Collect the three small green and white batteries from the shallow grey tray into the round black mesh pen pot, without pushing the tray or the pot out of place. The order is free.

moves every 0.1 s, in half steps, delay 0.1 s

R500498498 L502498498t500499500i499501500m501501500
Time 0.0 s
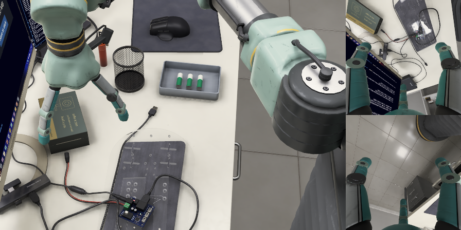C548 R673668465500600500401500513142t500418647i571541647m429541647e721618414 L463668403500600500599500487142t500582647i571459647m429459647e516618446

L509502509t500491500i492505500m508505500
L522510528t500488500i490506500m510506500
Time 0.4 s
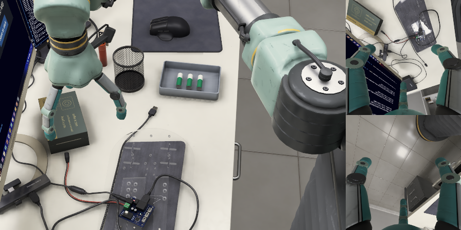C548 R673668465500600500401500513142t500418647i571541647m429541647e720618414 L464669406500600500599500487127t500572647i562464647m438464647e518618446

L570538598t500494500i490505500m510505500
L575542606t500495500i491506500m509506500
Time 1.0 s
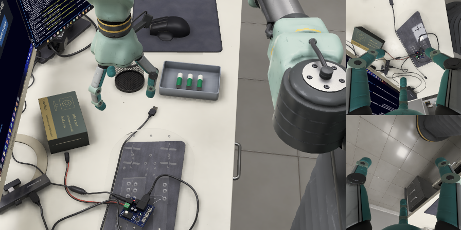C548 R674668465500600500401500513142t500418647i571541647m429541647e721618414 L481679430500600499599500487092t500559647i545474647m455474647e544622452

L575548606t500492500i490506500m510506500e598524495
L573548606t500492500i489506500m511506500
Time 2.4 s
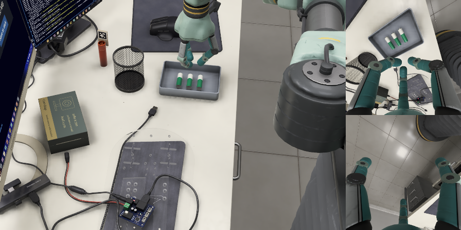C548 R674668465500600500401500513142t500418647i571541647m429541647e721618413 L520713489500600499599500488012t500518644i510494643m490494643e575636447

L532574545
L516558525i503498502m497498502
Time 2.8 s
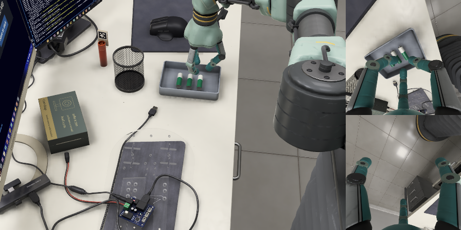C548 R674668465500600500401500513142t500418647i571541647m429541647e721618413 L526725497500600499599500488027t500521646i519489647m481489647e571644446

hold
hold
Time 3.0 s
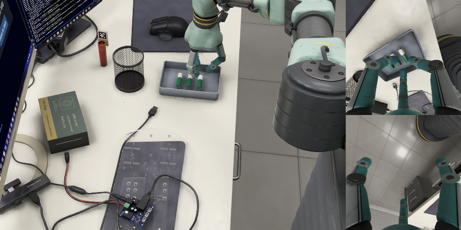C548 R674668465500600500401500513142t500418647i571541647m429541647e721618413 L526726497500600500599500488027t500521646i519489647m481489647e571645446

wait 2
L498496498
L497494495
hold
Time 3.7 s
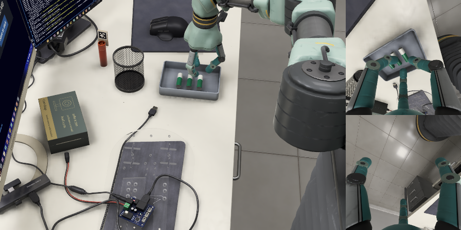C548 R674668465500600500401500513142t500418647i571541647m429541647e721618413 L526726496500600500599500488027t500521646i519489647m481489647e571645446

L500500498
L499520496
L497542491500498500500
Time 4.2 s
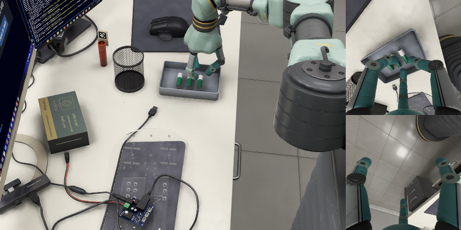C548 R674668465500600500401500513142t500418647i571541647m429541647e721618413 L526730496500600500599500488027t500521646i519489647m481489647e570646446

L497532495
L499520496
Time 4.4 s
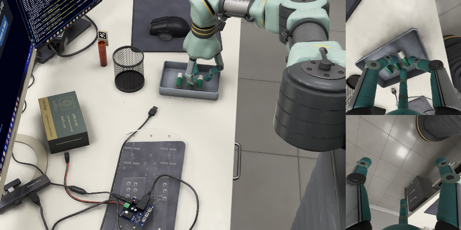C548 R674668465500600500401500513142t500418647i571541647m429541647e721618413 L525734496500600500599500489027t500521646i519489647m481489647e568650445

L501512496
L500508498
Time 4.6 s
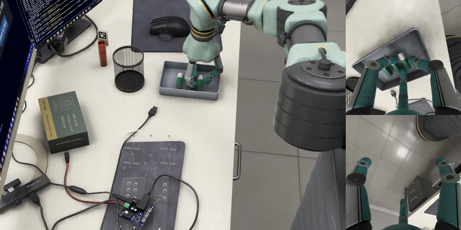C548 R674668465500600500401500513142t500418647i571541647m429541647e721618413 L525735496500600500599500489027t500521646i519489647m481489647e568651445

L500508498
L498508498
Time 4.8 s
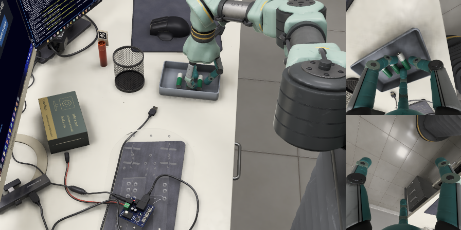C548 R674668465500600500401500513142t500418647i571541647m429541647e721618413 L525736496500600500599500489027t500521646i519489647m481489647e567651445

hold
hold
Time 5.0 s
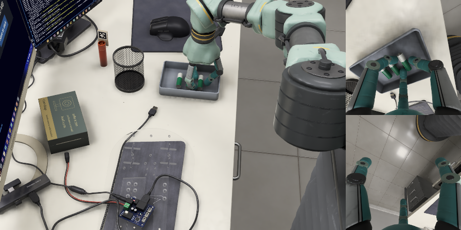C548 R674668465500600500401500513142t500418647i571541647m429541647e721618413 L525737496500600500599500489027t500521646i519489647m481489647e567652445

hold
hold
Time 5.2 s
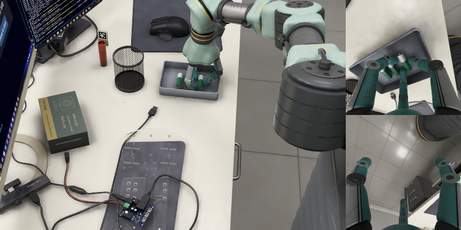C548 R674668465500600500401500513142t500418647i571541647m429541647e721618413 L525737496500600500599500489027t500521646i518489647m481489647e567652445

hold
Lt500496501i496502500m504502500
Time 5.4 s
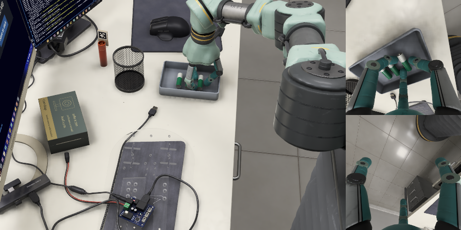C548 R674668465500600500401500513142t500418647i571541647m429541647e721618413 L525737496500600500599500489027t500521646i518489647m481489647e567652445

Lt500496500i495503500m505503500
Lt500495500i495503500m505503500
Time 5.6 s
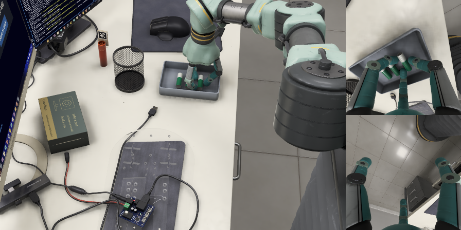C548 R674668465500600500401500513142t500418647i571541647m429541647e721618413 L525737496500600500599500489021t500519647i516491647m484490647e567652445

Lt500497498i497502498m504502498
Lt500494497i493504496m507504496
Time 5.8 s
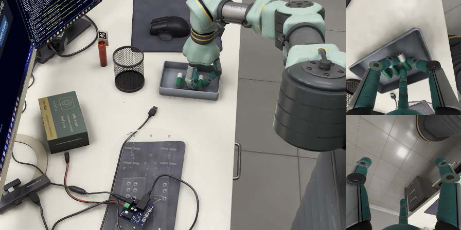C548 R674668465500600500401500513142t500418647i571541647m429541647e721618413 L525737496500600500599500489019t500518647i515491647m485491647e567652445

Lt500491496i490506494m510506494
Lm508506495
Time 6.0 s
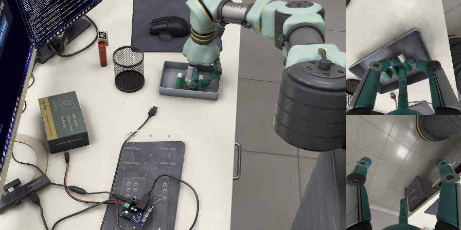C548 R674668465500600500401500513142t500418647i571541647m429541647e721618413 L525737496500600500599500489015t500518646i512492645m488492645e567652445

Lt500491496m506506496
hold
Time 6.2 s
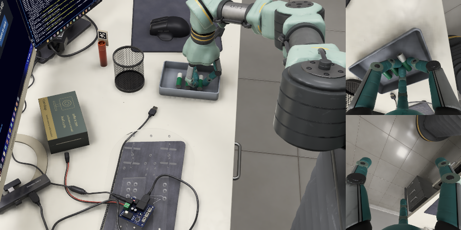C548 R674668465500600500401500513142t500418647i571541647m429541647e721618413 L525737496500600500599500489010t500517646i508493643m492493643e567652445

hold
L500496498
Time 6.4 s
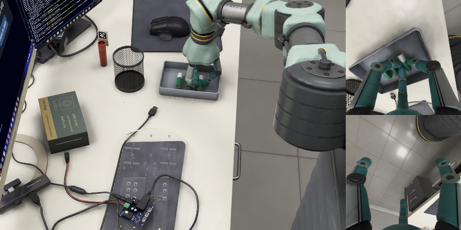C548 R674668465500600500401500513142t500418647i571541647m429541647e721618413 L525737496500600500599500489009t500517646i508493643m492493643e567652445

L500488498
L498474498
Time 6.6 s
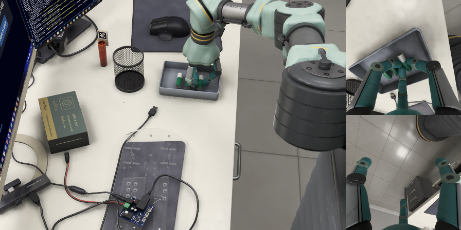C548 R674668465500600500401500513142t500418647i571541647m429541647e721618413 L525737496500600500599500489009t500517646i508493643m492493643e567652445

L494448497
L488424498
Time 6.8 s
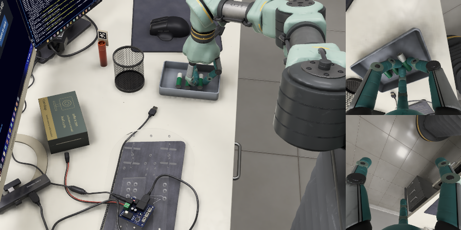C548 R674668465500600500401500513142t500418647i571541647m429541647e721618413 L525736496500600500599500489009t500517646i508493643m492493643e567651445

L474402498
L458390500
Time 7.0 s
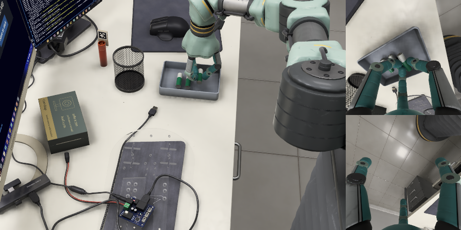C548 R674668465500600500401500513142t500418647i571541647m429541647e721618413 L524730496500600500599500489009t500517646i508493643m492493643e569648446

L431392500
L409404500
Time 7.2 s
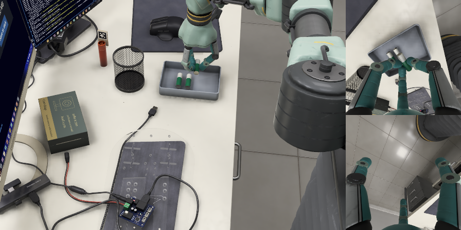C548 R674668465500600500401500513142t500418647i571541647m429541647e721618413 L521721496500600500599500489009t500517646i508493643m492493643e569643447

L391428502
L378450502
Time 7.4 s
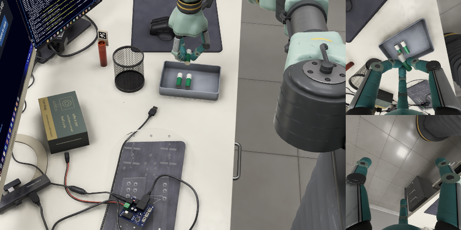C548 R674668465500600500401500513142t500418647i571541647m429541647e721618413 L514713496500600500599500489009t500517646i507493643m492493643e566639449

L370472501
L368488502
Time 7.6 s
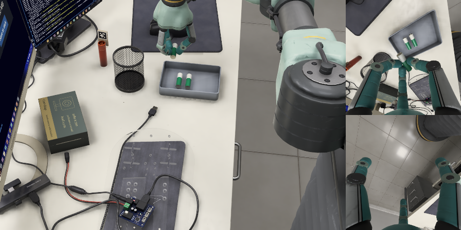C548 R674668465500600500401500513142t500418647i571541647m429541647e721618413 L504710497500600500599500489009t500517646i507493643m492493643e558636450

L374500501
L389508501
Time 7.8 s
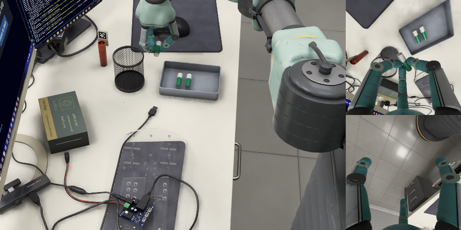C548 R674668465500600500401500513142t500418647i571541647m429541647e721618413 L493709497500600500599500489009t500517646i507493643m492493643e547636451

L411510499
L438510499
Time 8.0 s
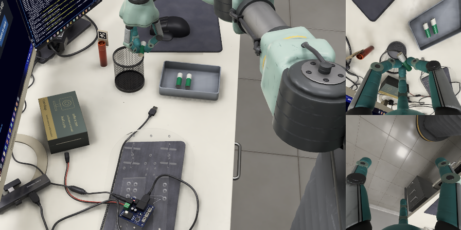C548 R673668465500600500401500513142t500418647i571541647m429541647e721618413 L484710498500600499599500489009t500517646i507493643m492493643e536636449

L464504497
hold
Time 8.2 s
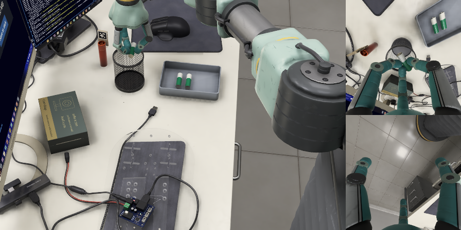C548 R673668465500600500401500513142t500418647i571541647m429541647e721618413 L479711498500600499599500489009t500517646i507493643m492493643e527637447

hold
L503496496502500500500
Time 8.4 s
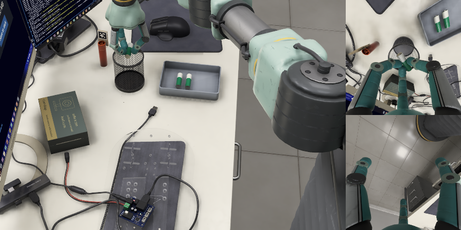C548 R673668465500600500401500513142t500418647i571541647m429541647e721618413 L478711498500600500599500489009t500517646i507493643m492493643e524638446

hold
hold
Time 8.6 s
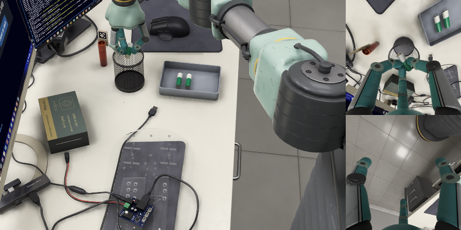C548 R674668465500600500401500513142t500418647i571541647m429541647e721618413 L478711498500600500599500489009t500517646i507493643m492493643e524638446

hold
L507502497
L510506498
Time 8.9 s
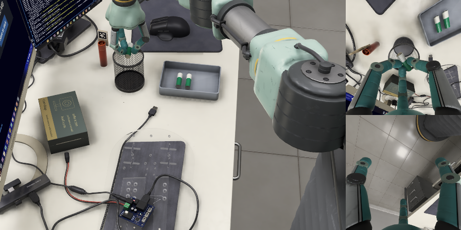C548 R673668465500600500401500513142t500418647i571541647m429541647e721618413 L478711498500600500599500489009t500517646i507493643m492493643e525638446

L510512498
L507516497
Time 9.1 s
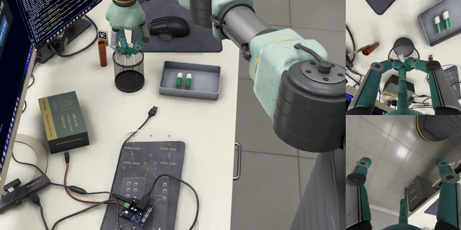C548 R673668465500600500401500513142t500418647i571541647m429541647e721618413 L478712498500600500599500489009t500517646i507493643m492493643e525638446

L503518494
L501518494
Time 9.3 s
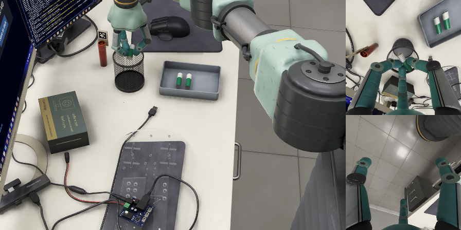C548 R673668465500600500401500513142t500418647i571541647m429541647e721618413 L479714498500600500599500489009t500517646i507493643m492493643e525639446

hold
hold
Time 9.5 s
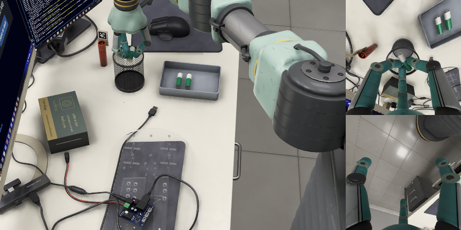C548 R673668465500600500401500513142t500418647i571541647m429541647e721618413 L479715498500600500599500489009t500517646i507493643m492493643e524640446

hold
hold
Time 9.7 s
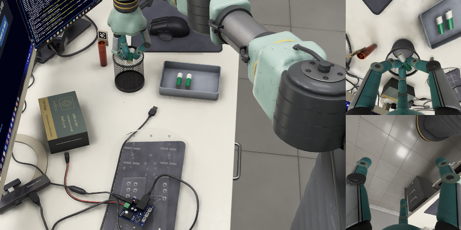C548 R673668465500600500401500513142t500418647i571541647m429541647e721618413 L479716498500600500599500489009t500517646i507493643m492493643e523641445

hold
L503496496
Lt500493497i498504499m502504499
Lt500497499i503501501m497501501
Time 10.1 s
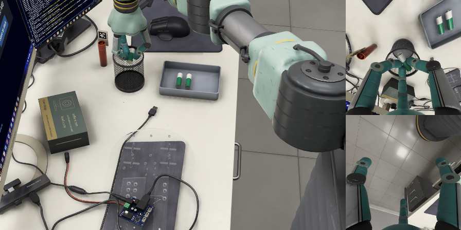C548 R673668465500600500401500513142t500418647i571541647m429541647e721618413 L479716498500600500599500489009t500517646i507493643m492493643e523641445

L503496494t500502500i509498503m491498503
Lt500504500i511497503m489497503
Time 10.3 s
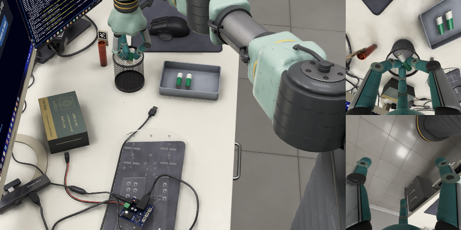C548 R673668465500600500401500513142t500418647i571541647m429541647e721618413 L479716498500600500599500489010t500518646i508493644m492493644e523641445

Lt500504500i510497502m490497502
Li505498501m495498501
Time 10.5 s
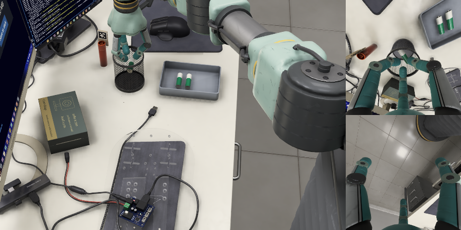C548 R673668465500600500401500513142t500418647i571541647m429541647e721618413 L479716498500600500599500489022t500520646i516491646m484491646e523641445

Lm499499500
hold
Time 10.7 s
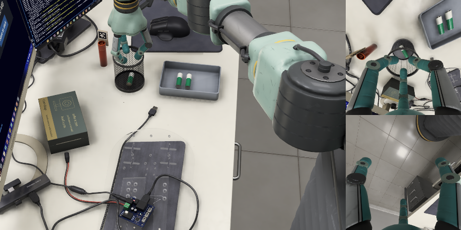C548 R673668465500600500401500513142t500418647i571541647m429541647e721618413 L479716498500600500599500489027t500521646i519490647m481490646e523641445

L503484496
L503466494
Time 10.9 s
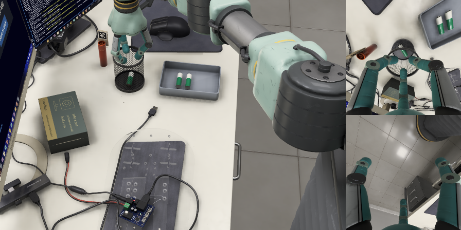C548 R673668465500600500401500513142t500418647i571541647m429541647e721618413 L479716498500600500599500489027t500522646i519489647m481489646e523641445

L517450494
L541444494
